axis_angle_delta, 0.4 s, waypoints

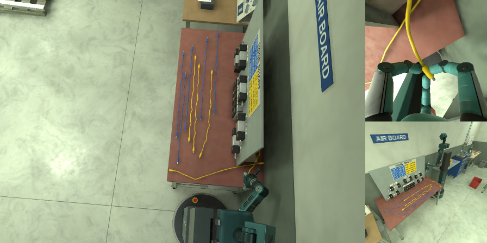R 217 305 136, 0 4 -100, 47 -88 -3, 17, tips 0 -18 136, 15 8 136, -14 8 136. Base. Camera -256 67 2122, 0 30 -95, 100 8 3

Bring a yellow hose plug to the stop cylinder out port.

position: -15.5 0.3 -3.5; rotation: -0.50 0.11 0.86 4.3; gripper: 0.3; thumb: 0.0 0.1 0.0; index: -0.5 -0.3 -0.3; middle: 0.3 0.1 -0.1
base: 0.0 0.0 0.0
